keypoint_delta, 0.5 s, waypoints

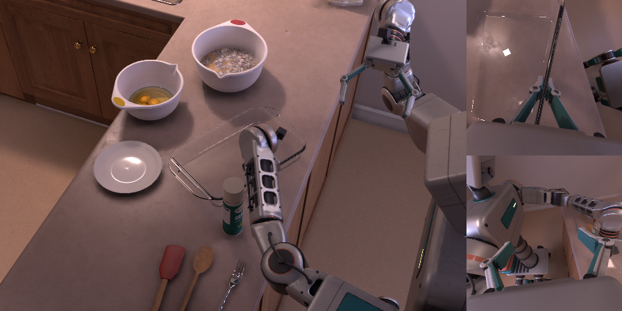R 363 1109 1072, -24 44 -86, -96 -1 27, 144. L 115 1436 1112, 11 95 31, 61 18 -77, 6. Camera 2392, 2 77 64, 100 -2 0

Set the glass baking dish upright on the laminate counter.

R501499499504500499495500502 L502520495491497514498497505
